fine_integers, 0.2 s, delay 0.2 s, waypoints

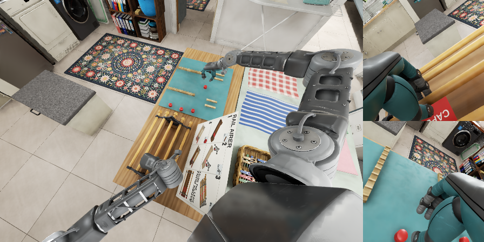R 475 -614 964, 0 0 -100, 99 10 0, 28, tips 15 25 124, 24 69 125, 6 68 125, -10 40 66. L 358 -3 946, 8 3 -100, -94 -33 -9, 9, tips 15 -34 124, 24 -58 125, 6 -58 125, -10 -43 56. Base. Camera 200 -45 1587, 28 -31 -91, -74 -67 0
47495,-61399,96437,21040,23311,1,2843,1537,2519,12423,2412,6897,12543,617,6827,12524,-997,4046,6610,35754,-335,94643,-25064,17733,-817,871,1537,-3385,12388,2385,-5760,12506,607,-5752,12508,-989,-4310,5575,0,0,0

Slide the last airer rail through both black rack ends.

47486,-61331,96458,21039,23313,-1,2926,1550,2511,12425,2413,6886,12541,620,6822,12527,-996,4054,6573,35462,531,94720,-25072,17750,-826,0,1735,-5607,11523,2154,-4589,12027,588,-4585,11926,-987,-4314,5567,49,21,3
